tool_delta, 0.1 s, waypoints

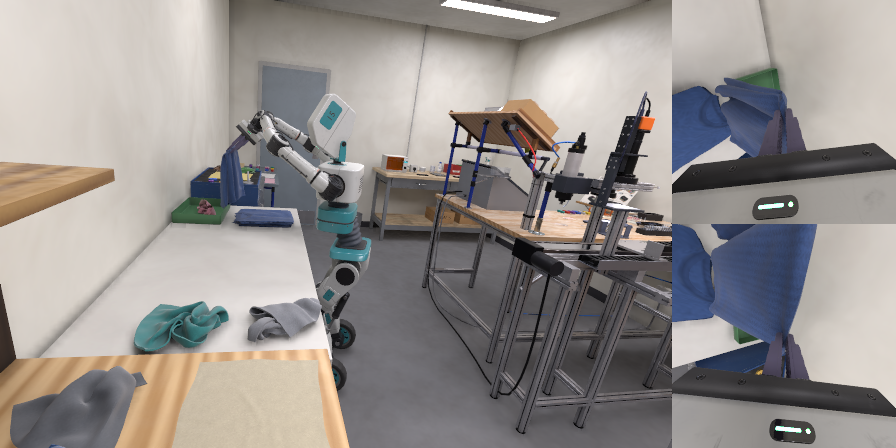R -575 198 2075, -69 72 -3, -72 -69 -8, 7. L -553 196 1869, -70 70 12, -71 -69 -13, 8. Base. Camera 1455, 3 29 96, 100 -9 0

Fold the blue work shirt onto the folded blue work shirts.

R486535534496499496498 L486516526496501497497 B500500500
